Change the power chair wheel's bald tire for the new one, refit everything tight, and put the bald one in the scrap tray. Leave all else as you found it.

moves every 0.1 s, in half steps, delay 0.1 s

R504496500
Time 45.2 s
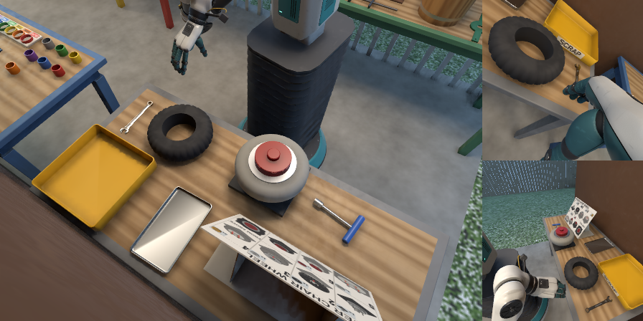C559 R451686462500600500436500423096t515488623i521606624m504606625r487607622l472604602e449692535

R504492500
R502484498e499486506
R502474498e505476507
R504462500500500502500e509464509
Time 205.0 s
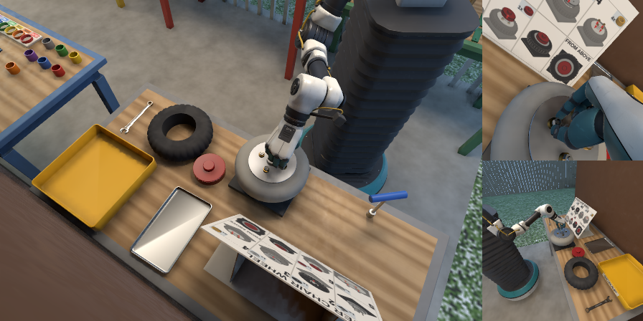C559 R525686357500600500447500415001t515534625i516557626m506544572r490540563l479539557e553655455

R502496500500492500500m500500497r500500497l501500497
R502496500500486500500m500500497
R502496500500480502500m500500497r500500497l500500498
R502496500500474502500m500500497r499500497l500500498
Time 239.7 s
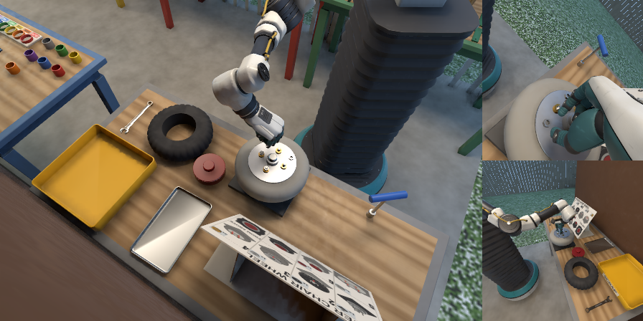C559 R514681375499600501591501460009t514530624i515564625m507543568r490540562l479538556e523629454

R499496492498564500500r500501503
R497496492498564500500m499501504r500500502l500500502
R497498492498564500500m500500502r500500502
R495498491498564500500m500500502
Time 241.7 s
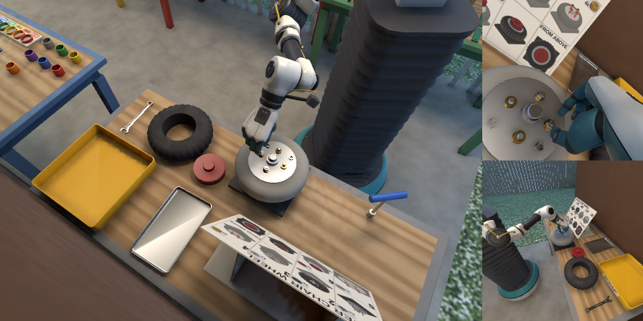C559 R510682368500600500446500416009t514530624i515564625m506544574r490540566l479539560e532644469

R500514500
R500520500
R502522500
R501518510
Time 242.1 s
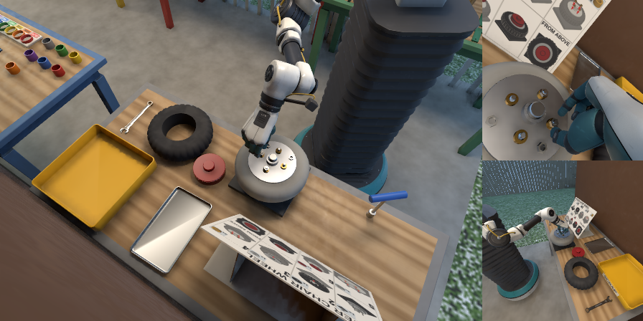C559 R509687368500600500446500416009t514530624i515564625m506544574r490540566l479539560e535645468

R497508528
R509500525
R534494498
R536494468i500499500
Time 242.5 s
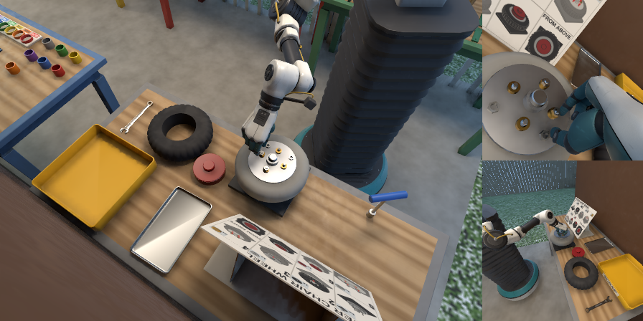C559 R511687371499600500446500416012t514530624i514570626m506544574r490540566l479539560e534645472

R514496449i501493499
R478498463i501494499
R450496500i500499500
R460496534
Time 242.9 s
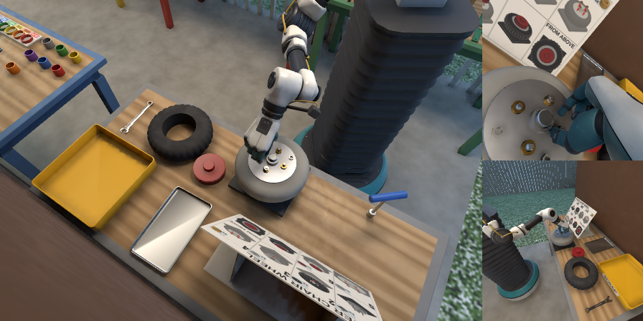C559 R509687365501600500446500416014t519525625i515564625m506544574r490540566l479539560e536646465

R492496551
R532496534t497506499
R559494496t500502500
R550494465
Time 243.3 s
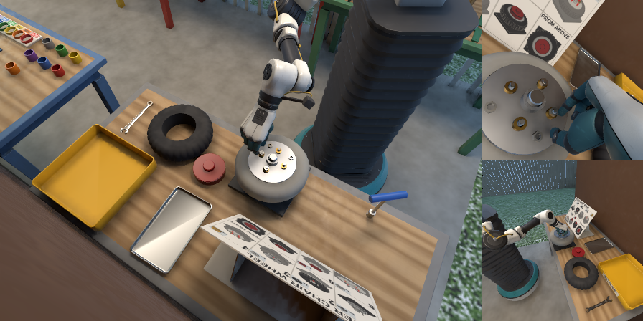C559 R511687371499600500446500416012t515530624i514571627m506544574r490540566l479539560e535646472

R518498448t500499500
R475500467t500499500i501494499
R447498502i500498499
R458498536
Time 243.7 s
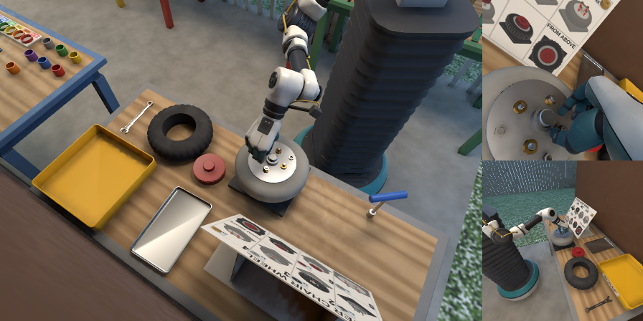C559 R509687365500600500446500416013t518525625i515564625m506544574r490540566l479539560e536646465

R492500553t497504499i500501500
R530500536t498505499
R553496496t500502500
R542496462
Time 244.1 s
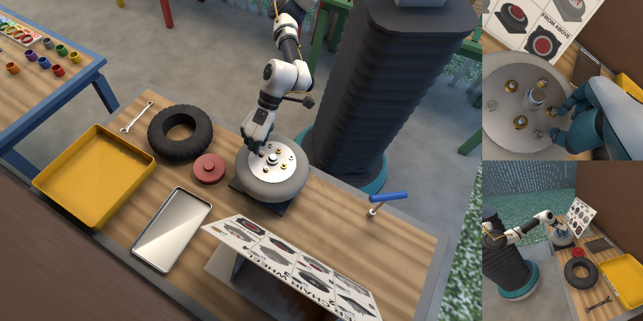C559 R510687372499600500446500416011t515530624i514568626m506544574r490540566l479539560e534646472

R515496441i501496499
R476498459i501493499
R450496500t500499500i500498500
R462496538
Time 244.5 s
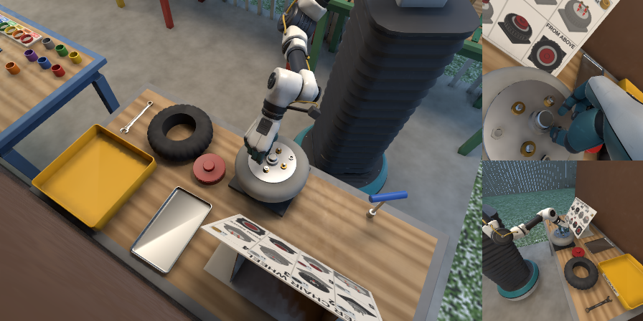C559 R508687365500600500446500416016t522523626i515564625m506544574r490540566l479539560e536646465

R494498556t494504499
R530500536t495507499
R555498496t499502500
R547494461
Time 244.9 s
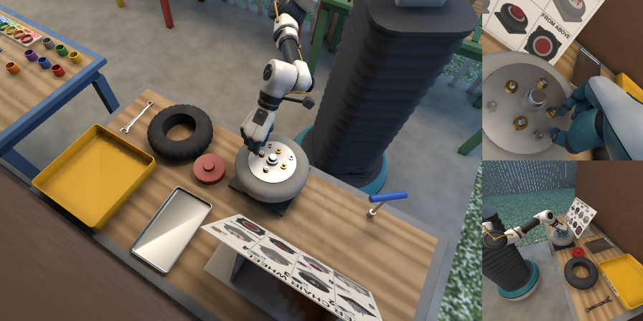C559 R510688372499600500446500416011t514530624i514569626m506544574r490540566l479539560e535646472

R519494442
R478498461i501495499
R449498502
R458498538
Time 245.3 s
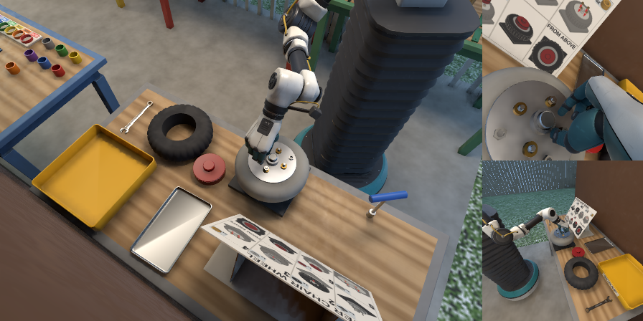C559 R509687364500600500446500416012t520527625i516564625m506544574r490540566l479539560e537647464

R490498557
R526496539t492507498i499501500
R555494496t498502499
R544492463t500501500
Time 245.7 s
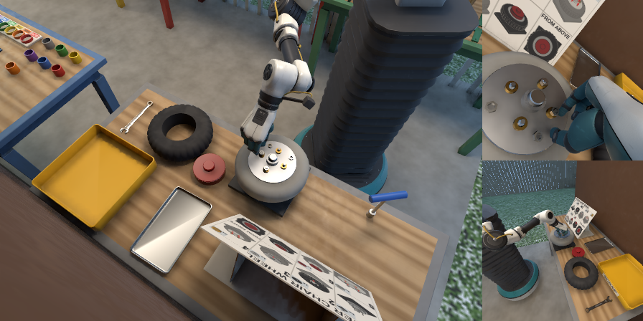C559 R511687372499600500446500416011t514530624i514569626m506544574r490540566l479539560e535646472

R516492443t501499500i501495499
R476496463i501495499
R449500502i500498500
R458500536
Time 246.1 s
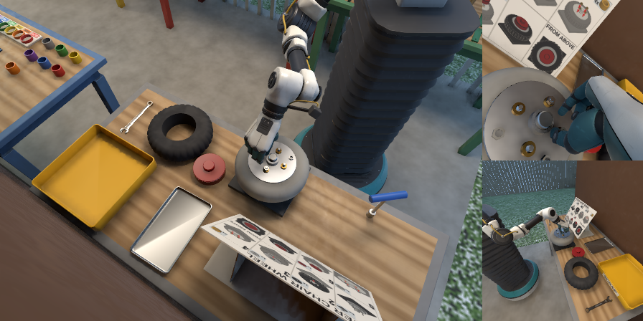C559 R509687364501600500446500416012t521527625i515564625m506544574r490540566l479539560e536646464

R488500555
R522496537t491506499
R555492496
R546492465t500501500
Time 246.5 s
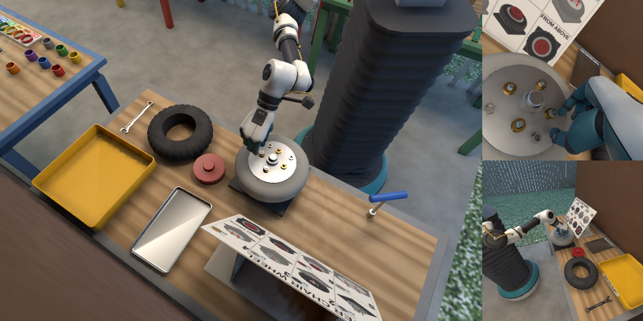C559 R512686370500600499446500416012t515530624i514570627m506544574r490540566l479539560e535646471

R512496447
R474500465
R451500505
R463498540
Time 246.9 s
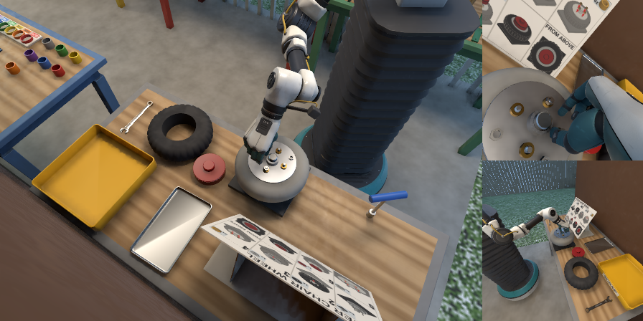C559 R509687364501600500446500416013t522526625i515564626m506544574r490540566l479539560e536646464

R494496558t493504500
R528496537t493507499
R557498498t498502500
R543496475t500500499
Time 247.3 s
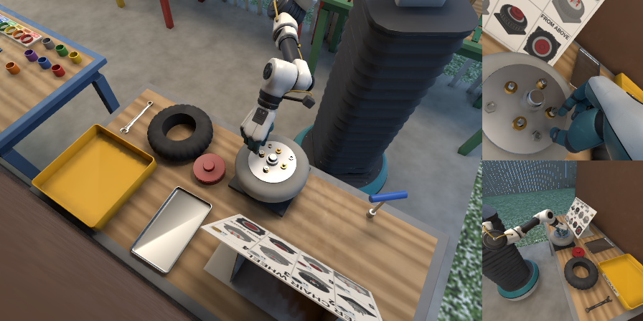C559 R511687372499600500446500416011t514530625i514569626m506544574r490540566l479539560e534645472

R509496471t501499500
R481498486i501492498
R482496496
Ri500499500
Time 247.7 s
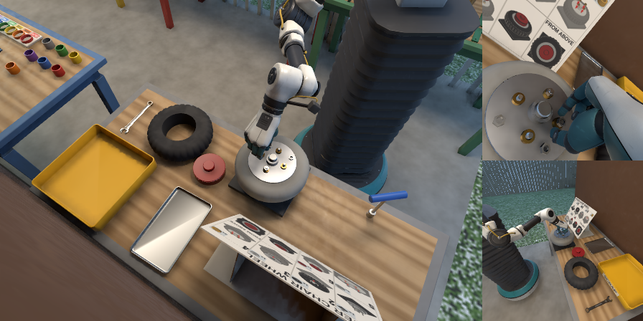C559 R510687367500600500446500416009t515529625i515563625m506544574r490540566l479539560e536646468

Ri500501501
hold
R501498510
R497500530
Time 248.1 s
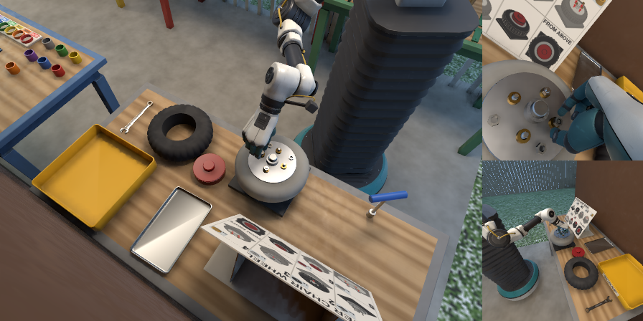C559 R510687369500600500446500416010t515529625i515564626m506544574r490540566l479539560e535646469

R509498525
R534498498i500499499
R536498466
R510496447i501491498
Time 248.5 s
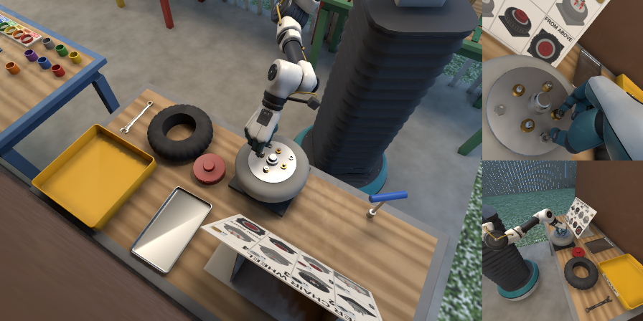C559 R513687369500600500446500416012t515529625i515568626m506544574r490540566l479539560e538648469

R474496461
R450496498i500499500
R460498534
R490498555t494503499
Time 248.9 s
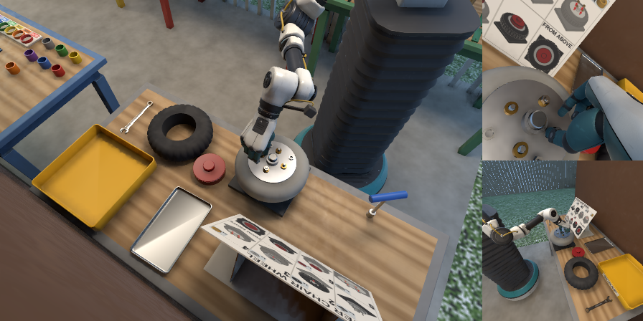C559 R507687366500600500446500416015t524524626i515564625m506544574r490540566l479539560e534645467

R524498541t491507498
R552496500
R544494465t500501500
R514496443
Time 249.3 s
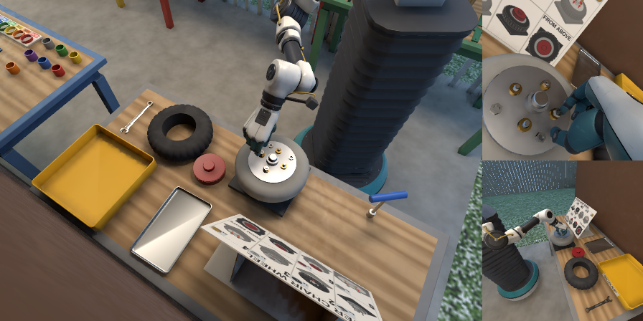C559 R512687369500600499446500416010t515530624i515568626m506544574r490540566l479539560e537648469

R476498463
R451500503t500499500
R462498536
R494496556
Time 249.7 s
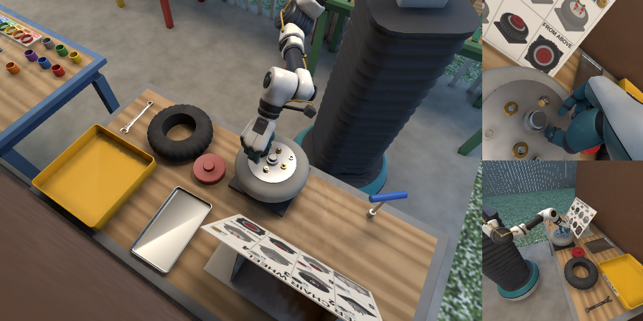C559 R507687366500600500446500416016t522523625i515564625m506544574r490540566l479539560e534645467

R528492537t491508499
R554494500t498503500
R546496465t500501500
R514500447
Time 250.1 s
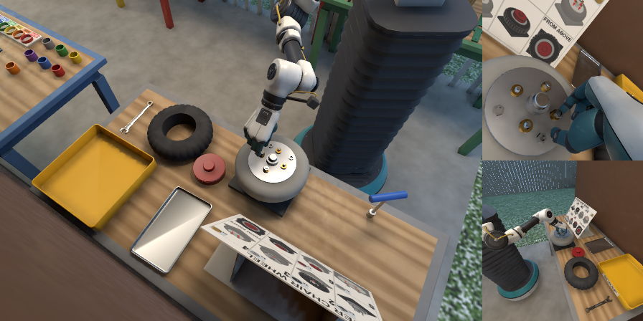C559 R514686367500600500446500416009t514530624i515566626m506544574r490540566l479539560e538648469

R476498465
R448496500
R458496534
R490500555
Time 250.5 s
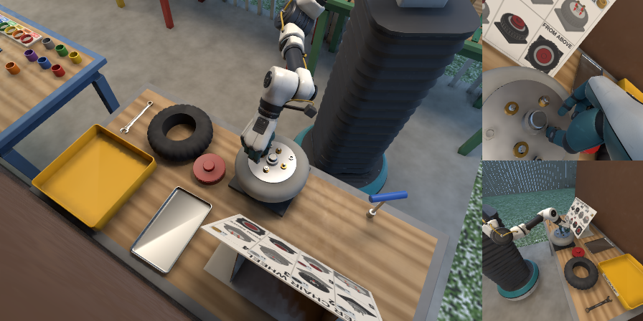C559 R507687368500600500446500416013t520526625i515564625m506544574r490540566l479539560e534645467

R524500539
R553498498t497502499
R544496463t500501500
R514494445
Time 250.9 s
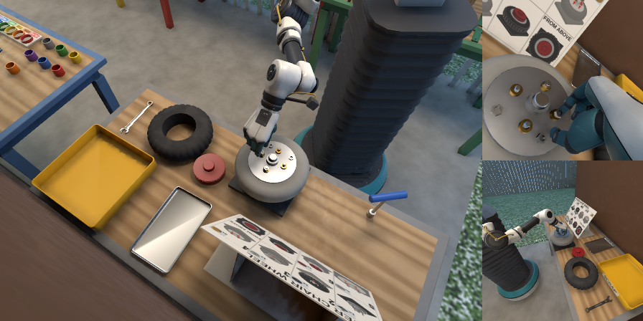C559 R513687368500600500446500416011t515530624i515567626m506544574r490540566l479539560e538648468

R476494465
R447496504
R458496538
R492498555t492502499
